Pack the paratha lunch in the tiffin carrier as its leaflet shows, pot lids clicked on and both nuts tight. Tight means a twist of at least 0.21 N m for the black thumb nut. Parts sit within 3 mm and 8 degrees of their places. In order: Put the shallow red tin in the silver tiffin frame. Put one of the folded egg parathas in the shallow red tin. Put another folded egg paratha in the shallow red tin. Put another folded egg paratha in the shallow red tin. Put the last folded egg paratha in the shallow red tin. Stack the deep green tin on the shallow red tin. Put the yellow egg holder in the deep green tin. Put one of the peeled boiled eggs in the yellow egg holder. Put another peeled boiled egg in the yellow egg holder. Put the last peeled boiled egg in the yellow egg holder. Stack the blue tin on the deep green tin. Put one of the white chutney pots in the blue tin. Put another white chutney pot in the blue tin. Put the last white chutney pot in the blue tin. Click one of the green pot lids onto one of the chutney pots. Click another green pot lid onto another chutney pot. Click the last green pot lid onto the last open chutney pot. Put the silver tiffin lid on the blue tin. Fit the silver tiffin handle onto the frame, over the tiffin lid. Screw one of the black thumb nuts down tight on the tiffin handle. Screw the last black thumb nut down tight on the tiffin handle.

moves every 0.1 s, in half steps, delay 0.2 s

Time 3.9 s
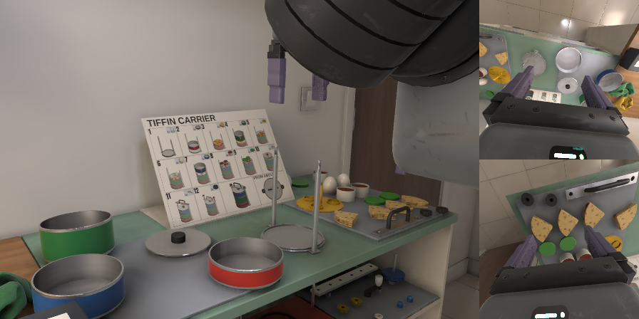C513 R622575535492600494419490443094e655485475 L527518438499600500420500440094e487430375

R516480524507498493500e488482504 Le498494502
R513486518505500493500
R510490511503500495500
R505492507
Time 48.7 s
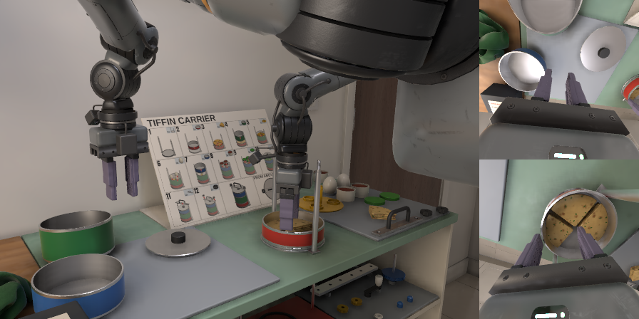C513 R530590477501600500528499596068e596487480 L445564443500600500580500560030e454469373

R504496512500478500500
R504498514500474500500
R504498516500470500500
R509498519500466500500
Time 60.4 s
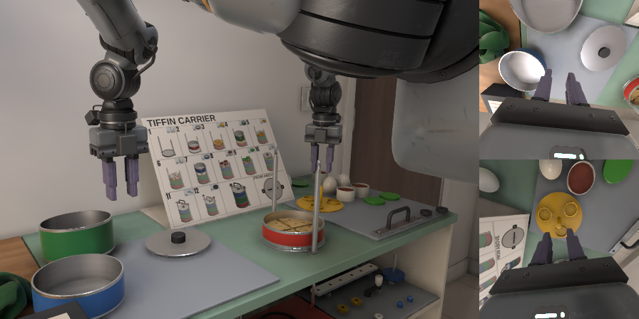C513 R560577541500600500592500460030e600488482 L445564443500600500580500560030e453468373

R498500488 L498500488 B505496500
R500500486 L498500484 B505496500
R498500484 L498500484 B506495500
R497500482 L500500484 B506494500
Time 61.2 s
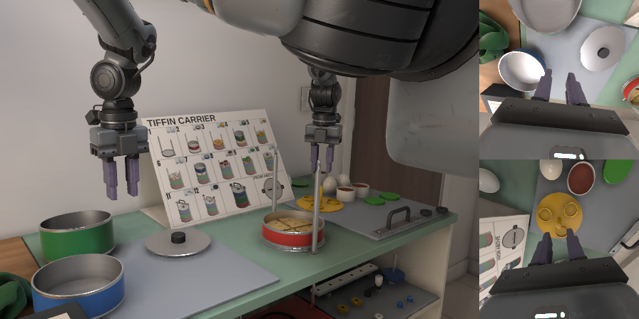C513 R560577542500600500592500460030e609486490 L445564443500600500580499560030e450467374

R496500476 L499500478 B509492500
R496500476 L496500476 B509491500
R498500474 L498500474 B509491500
R498500474 L498500472 B510491500
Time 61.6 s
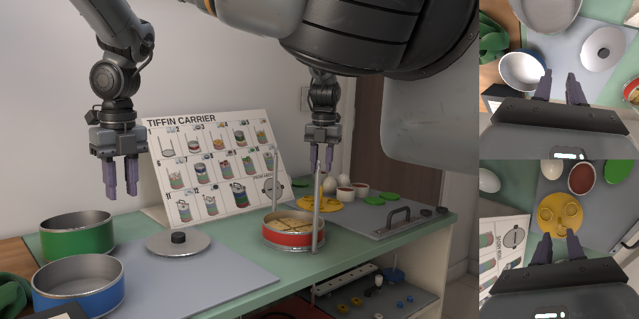C513 R560577542500600500592500460030e613486496 L445564443500600500580499560030e448467374

R496500472 L496500472 B511490500
R498500472 L496500472 B511490500
R498500472 L498500472 B511490499
R495500468 L497500468 B511490499
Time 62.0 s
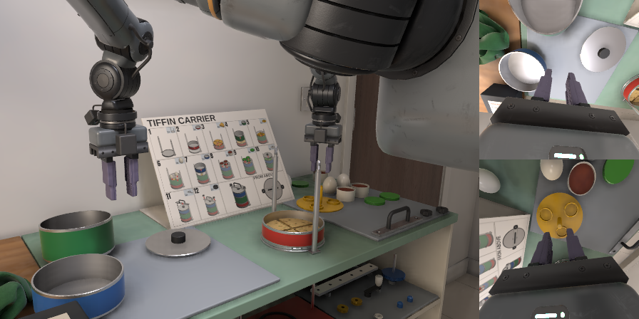C513 R560577542500600500592500460030e618486503 L445564443500600501580499560030e446466375

R495500468e510492499 L495500468 B512489500
R497500468 L496500470 B512489500
R497500468 L497500468 B512489500
R497500468 L497498468 B512489500
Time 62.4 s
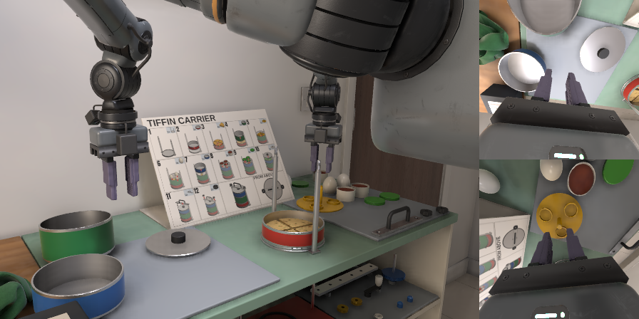C513 R560577542500600500592500460030e622485510 L445564444500600500580499559030e444467375

R497500466 L495500466 B512489500
R495500468 L495500468 B512488500
R495500468 L497500468 B512488500
R497500466 L497500468e496494470 B513489500
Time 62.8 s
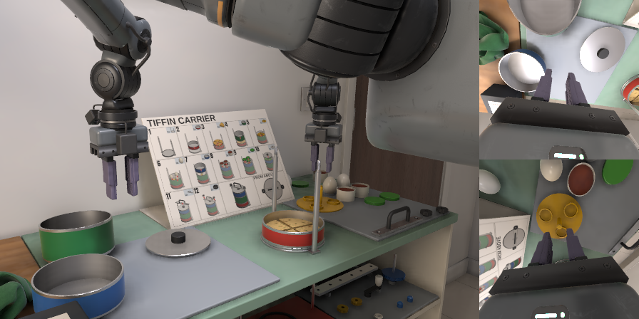C513 R560577542500600500592500460030e625485517 L445564444500600500580499559030e443467375

R497500466 L497500466 B513489500
R495500468 L495500466 B512488500
R497500468 L497502466 B512488500
R499502466 L497500468 B512489500
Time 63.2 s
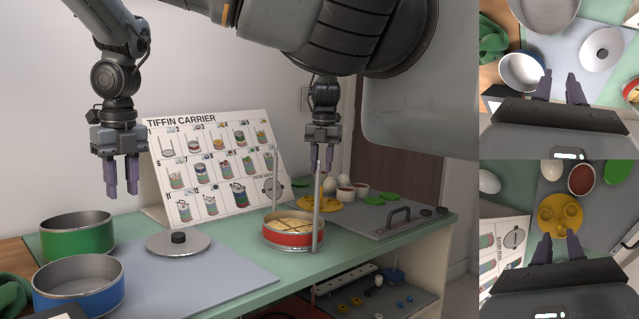C513 R560577542500600500592500460030e627485524 L445564444500600500580499560030e443466376

R495500468 L495498468 B512489500
R493500469 L495500468 B512489500
R498500470 L497502468 B512489500
R498500470 L498500470 B512489500
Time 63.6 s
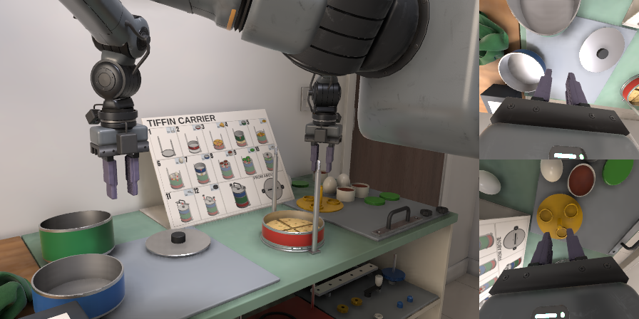C513 R560577542500600500592500460030e629485532 L445564444500600500580499559030e443467376

R495500468 L496500470 B512490500
R496500470 L496500470 B511490500
R498500472 L496500470 B511490499
R500500472 L500500472 B510490499
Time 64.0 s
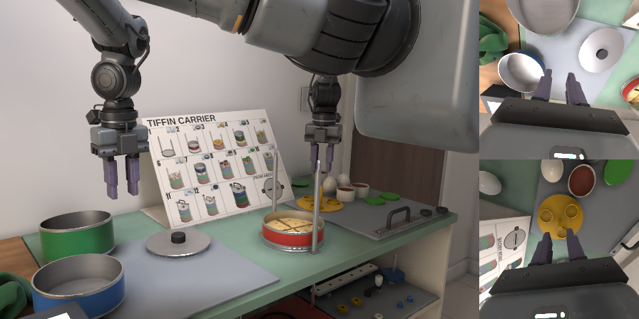C513 R560577543500600500592500460030e630486539 L444564444500600501580499559030e443469376

R498500474 L498500476 B510491500
R496500474 L496500474 B510491501
R494500475 L496500474 B509492500
R496500476 L499500478 B508492500
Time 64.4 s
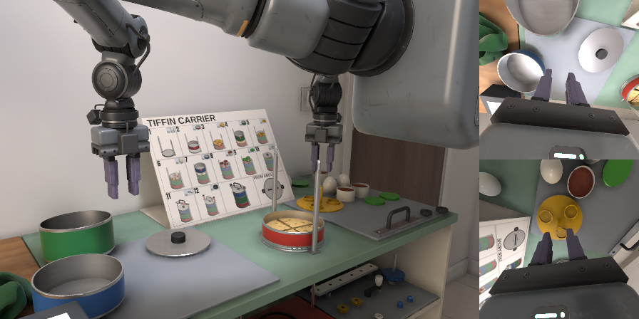C513 R561577543500600500592500460030e630486545 L445564445500600500580500559030e444470376

R499500478 L499500478 B508492500
R499500480 L497500478e503500479 B508493500
R497500482 L497500482 B508493500
R497502480 L497500482 B507494500
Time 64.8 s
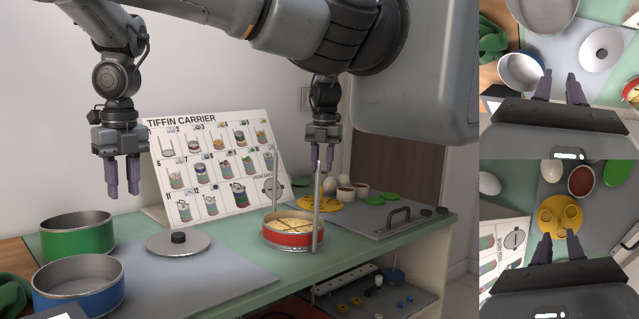C513 R561577543500600500592500460030e630486550 L445564445500600500580499559030e445471375

R499500482 L500500484 B506494500
R498500484 L498500484 B506495500
R498500488 L498500486 B505495500
R498500488 L498500488 B504496500
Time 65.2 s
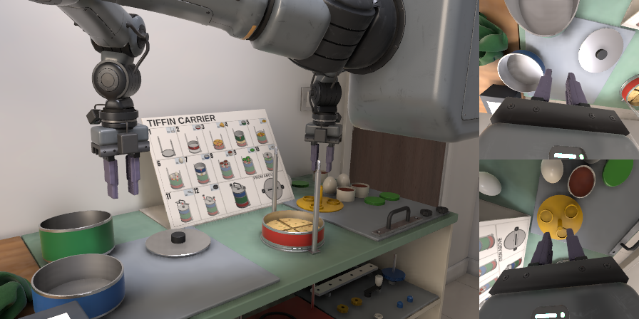C513 R561577543500600500592500460030e629487554 L445564445500600500580499559030e446473375

R501500490 L500502488 B504496500
R499500490 L499502490 B504497500
R497500494 L497500494 B503497500
R499500494 L499498494 B502498500
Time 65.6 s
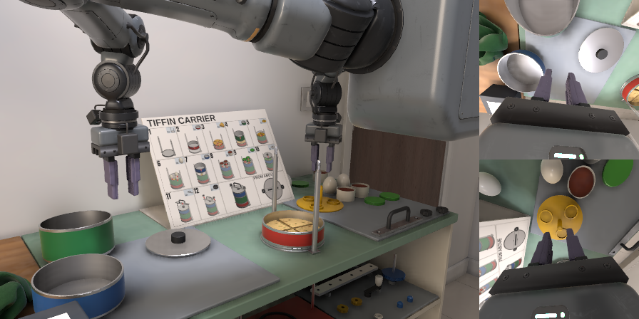C513 R561577543500600500592500460030e629487556 L445564445500600500580499559030e447474375

L501500494
R500500498
B501499500
hold
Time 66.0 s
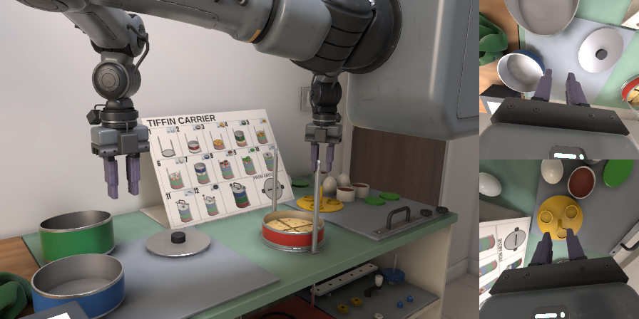C513 R561577543500600500592500460030e629487557 L445564445500600500580499559030e447474375

hold
hold
hold
hold
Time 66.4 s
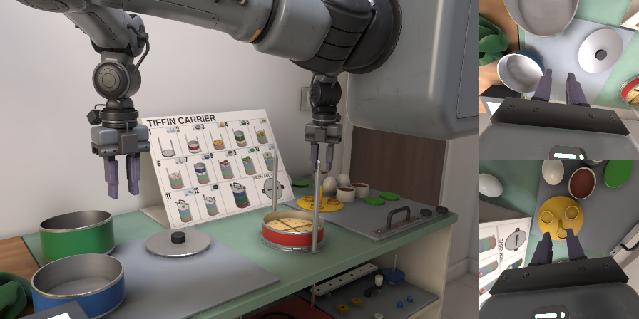C513 R561577544500600500592500460030e629487557 L445564445500600500580500559030e447474375

L488502504
L476504504498500498500
L464508505
L454512507498500498500
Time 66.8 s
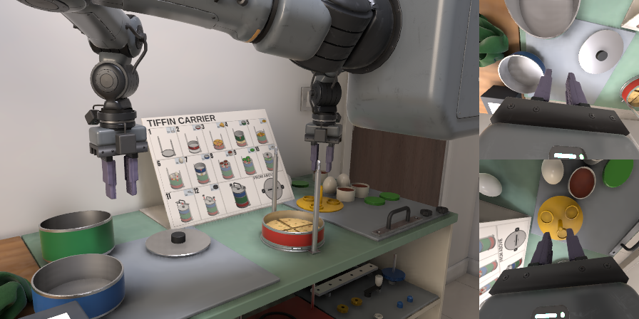C513 R561577544500600500592500460030e629487557 L442564446501600500580500559030e447474377

L443514508498500498500
L433516510496500499503
L423518515495500497500
L416518518495500497500
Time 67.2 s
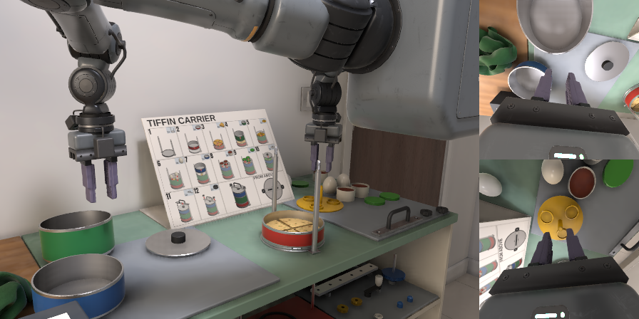C513 R561577543500600500592500460030e629487557 L430568447503600497580500559030e446473383

L412518519495500497497e492510566
L414520517495500497495
L419526512496500499500
L428532509496500499494
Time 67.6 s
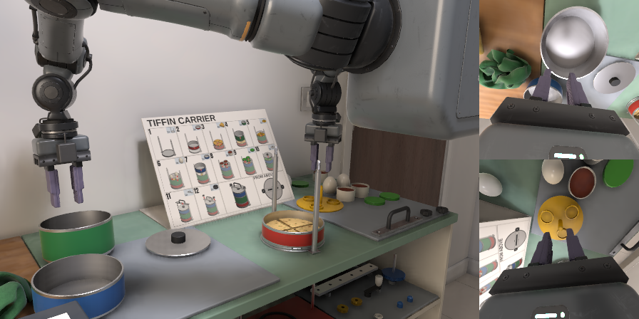C513 R560577544500600500592500460030e629487557 L411572451506600493580499560033e444475399

L456544502
L484554498e499540520
L499554494e498538502
L501544496e498532498
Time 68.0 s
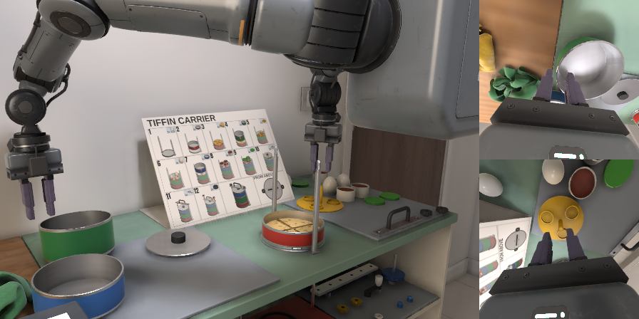C513 R560577544500600500592500460030e629487557 L400581452508599491580499559027e444482410

L500532498e498524498
L500522498e500518498
L500512498
hold
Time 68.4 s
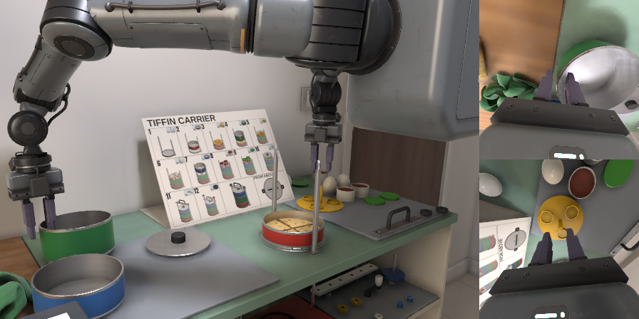C513 R561577544500600500592500460030e629487557 L401589452507599492580499560027e444488410

hold
L500498502500500500473
hold
hold
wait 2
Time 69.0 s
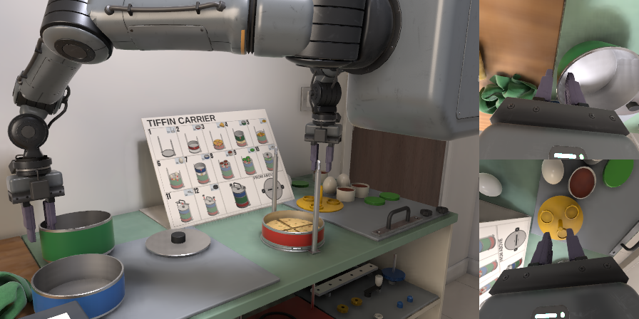C513 R561577544500600500592500460030e629487557 L401590452507599491580499560027e444488410

hold
hold
hold
hold
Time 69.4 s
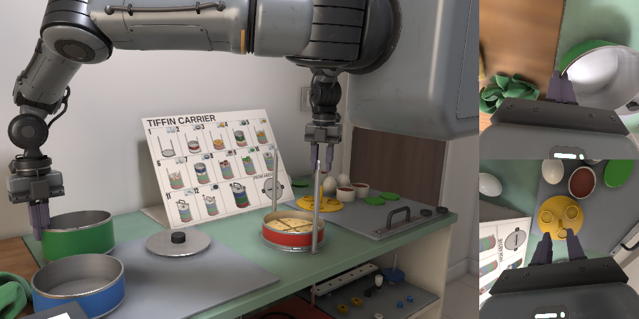C513 R561577544500600500592500460030e629487557 L401590452507599491580500560004e444488410

hold
L500488500502500502500
L500476500
L502462502504500501500
L508456503507500503500
L527460506507502503500
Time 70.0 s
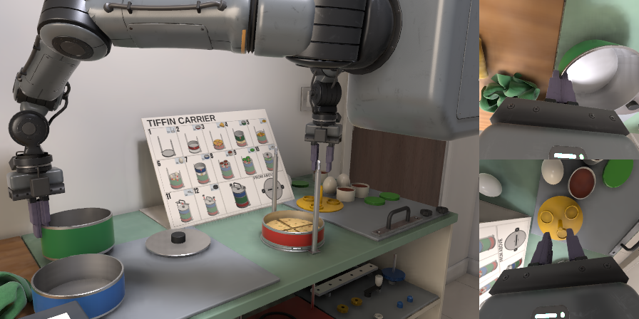C513 R561577543500600499592500460030e629487557 L401586451506600492580500559004e443485407

L548470507
L568482508504502499500
L578492509504504499500
L582496510
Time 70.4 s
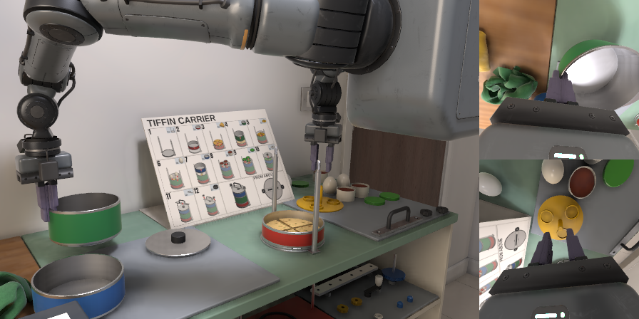C513 R561577544500600499592500460030e629487557 L408579453503600496581500559004e443482396

L582498510502504498500
L582498510502506498500
L582500506e501494492
L584498508502504500500
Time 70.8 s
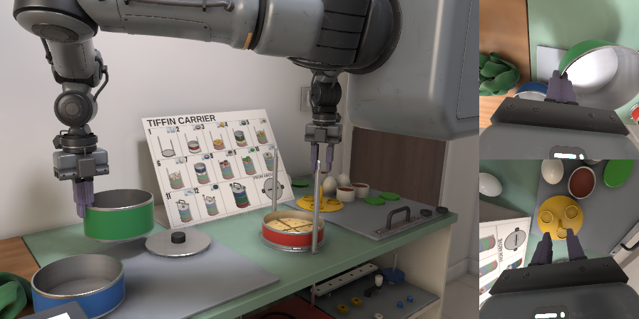C513 R561577544500600499592500460030e629487557 L427578455502600498583500556004e443482391

L587496511502506500500
L584498510
L582498508502504498500
L582498508502506498500
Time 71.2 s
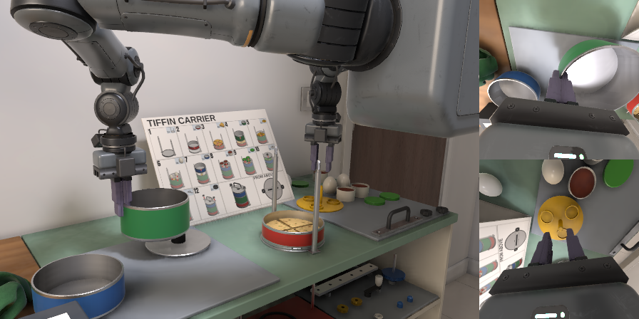C513 R561577544500600500592500460030e628486557 L446578457501600498585500553004e443481391

L580498508502504500500
L580496508502504500500e500494530
L582496508502504498500e502492538
L580494510502504498500
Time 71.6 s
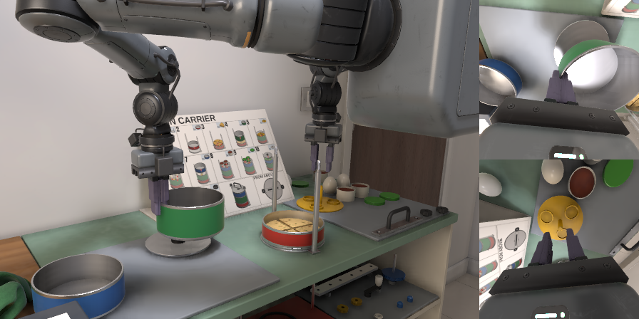C513 R561577544500600500592500460030e629487557 L464578459500600499586500551004e443481396

L581494512502504500500
L577498517
L572500520500502498500
L564500521
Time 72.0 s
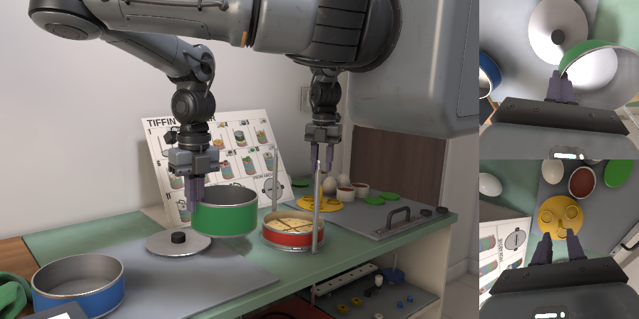C513 R560577544500600500592500460030e628487557 L482577461500600500588500548004e444481409

L556500520e513496559
L547500517e514494551
L537498517
L528498512
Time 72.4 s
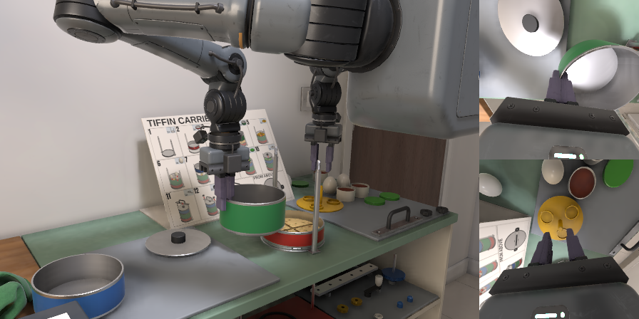C513 R561577544500600500592500460030e629487557 L495577466500600500588500548004e446480423

L519500507
L509500505
L502498502
hold
